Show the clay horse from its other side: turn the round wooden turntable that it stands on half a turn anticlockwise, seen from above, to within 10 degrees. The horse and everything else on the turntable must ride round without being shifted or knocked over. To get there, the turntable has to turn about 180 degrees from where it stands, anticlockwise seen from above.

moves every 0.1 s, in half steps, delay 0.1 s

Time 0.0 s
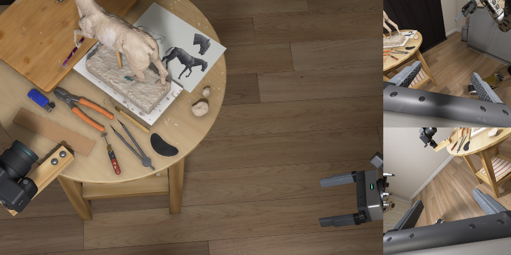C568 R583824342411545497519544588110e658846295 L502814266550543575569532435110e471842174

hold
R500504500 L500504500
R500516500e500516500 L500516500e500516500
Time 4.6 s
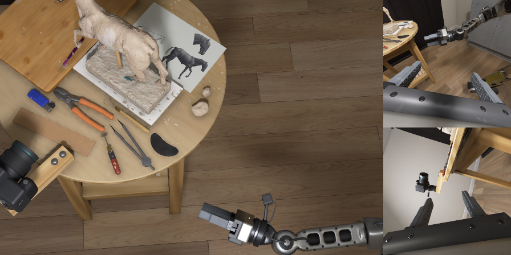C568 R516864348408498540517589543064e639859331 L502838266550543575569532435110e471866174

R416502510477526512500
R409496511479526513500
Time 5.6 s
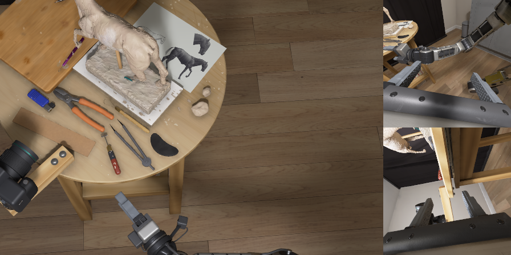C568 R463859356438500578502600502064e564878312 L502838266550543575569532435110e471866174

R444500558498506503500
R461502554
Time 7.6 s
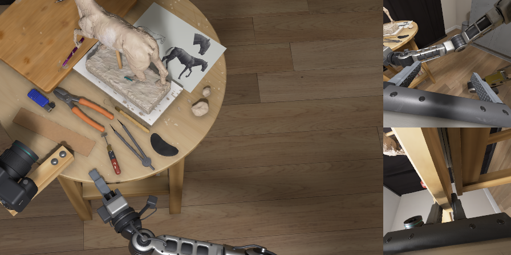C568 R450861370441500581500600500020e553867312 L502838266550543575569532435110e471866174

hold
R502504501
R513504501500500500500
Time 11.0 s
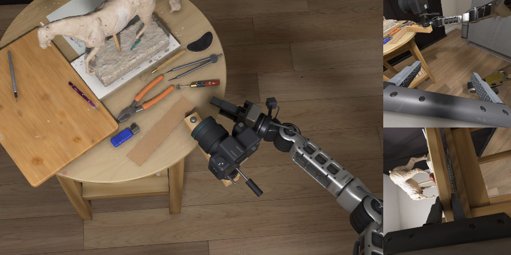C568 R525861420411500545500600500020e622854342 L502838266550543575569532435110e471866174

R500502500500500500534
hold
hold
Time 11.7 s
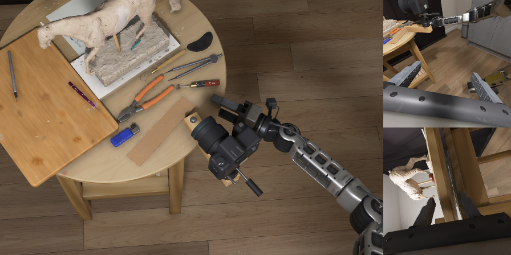C568 R525862420411500545500600500054e622854341 L502838266550543575569532435110e471866174

R505500498500502500500
R523506492
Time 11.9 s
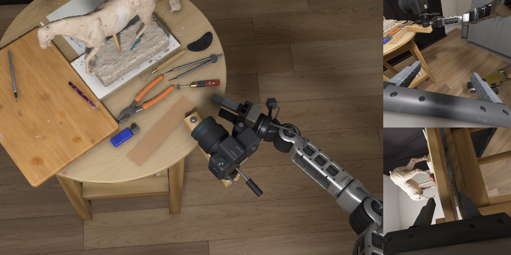C568 R525862420411500546500600500054e622855341 L502838266550543575569532435110e471866174

R545508482
R556518462500502500500
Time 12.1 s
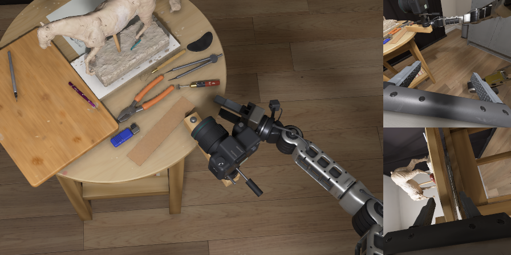C568 R529862419411500547500600500054e624856340 L502838266550543575569532435110e471866174

R553530447500506500500
R534548432500508500500
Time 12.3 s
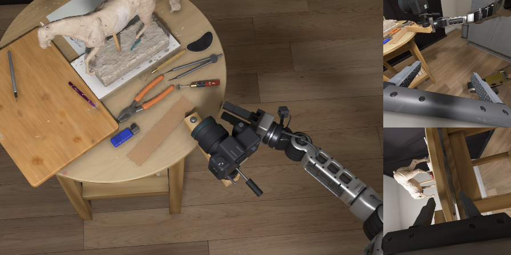C568 R536866413412500548500600500054e634858334 L502838266550543575569532435110e471866174

R514562423502512501500
R489568422502516501500
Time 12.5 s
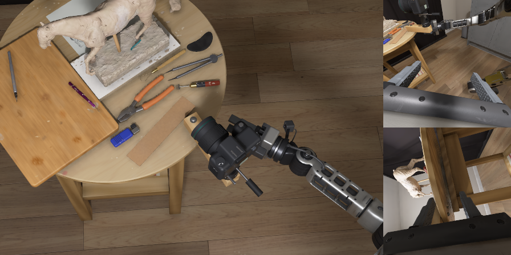C568 R538872404414500552500600500054e638865327 L502838266550543575569532435110e471866174

R466564426500520500500
R446556428499522502500
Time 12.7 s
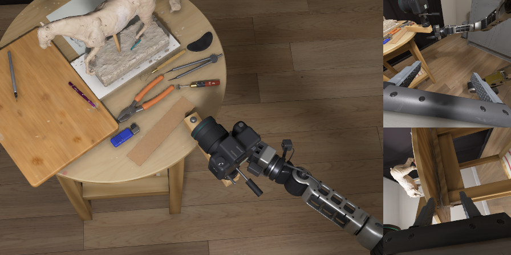C568 R535879396418500558500600500054e636875319 L502838266550543575569532435110e471866174

R436546430499522502500
R428532432500522500500
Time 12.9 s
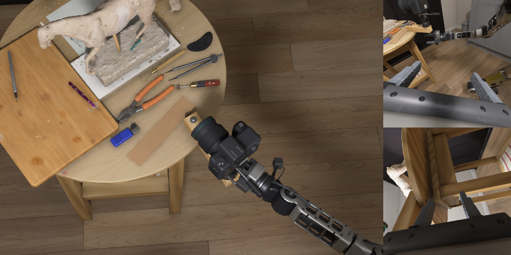C568 R528884389424500565500600500054e628885310 L502838266550543575569532435110e471866174

R424512432500524500500
R421492433500526500500
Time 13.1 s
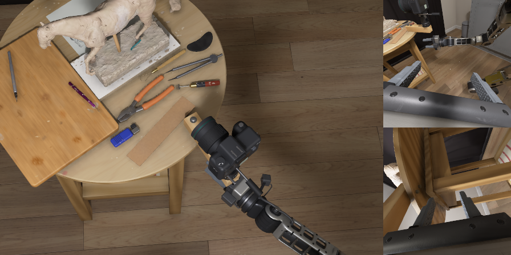C568 R520886382430500571500600500054e618893301 L502838266550543575569532435110e471866174

R422472435500526500500e389536424
R422460438500524500500
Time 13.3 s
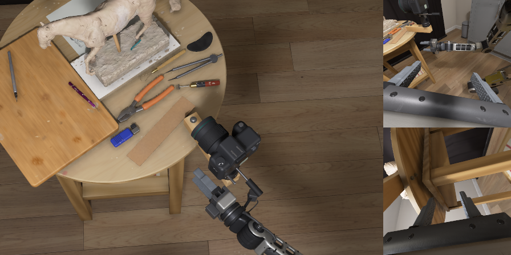C568 R513884376435500576500600500054e611895297 L502838266550543575569532435110e471866174

R424452444500522500500
R423448450500522500500e393492458
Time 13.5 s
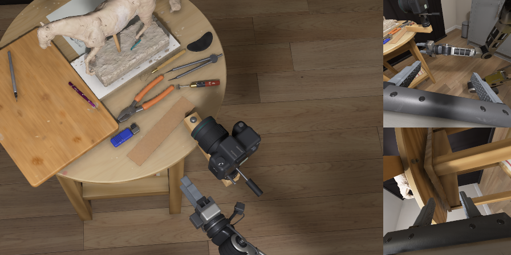C568 R505880370442500582500600500054e599898290 L502838266550543575569532435110e471866174

R420444455500520500500e406480495
R415444464500518500500e407472514
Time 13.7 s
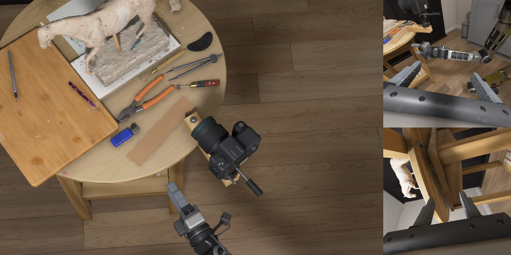C568 R497874364449500586500600500054e587897285 L502838266550543575569532435110e471866174

R411450475500516500500e406462525
R408458492500512500500e408452533
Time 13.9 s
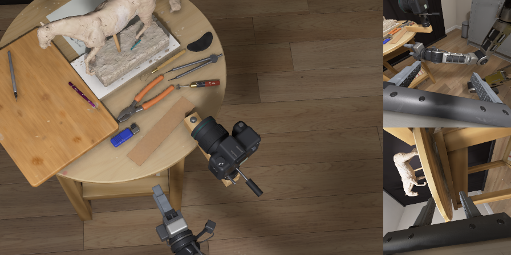C568 R487868361455500589500600500054e577894286 L502838266550543575569532435110e471866174

R413468513500508500500e415446533
R430482532499504502500
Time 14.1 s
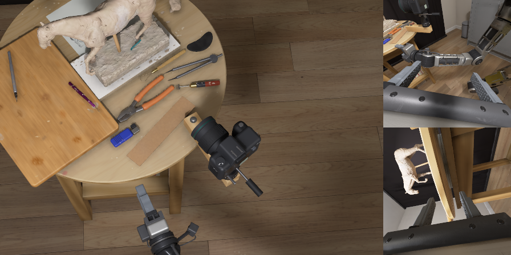C568 R475863362460500592500600500054e563886291 L502838266550543575569532435110e471866174

R448490544499502502500
R467498546
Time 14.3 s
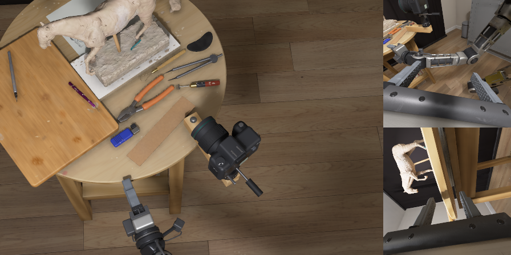C568 R469861366461499592499600500054e557881295 L502838266550543575569532435110e471866174

R481502538
R494504522
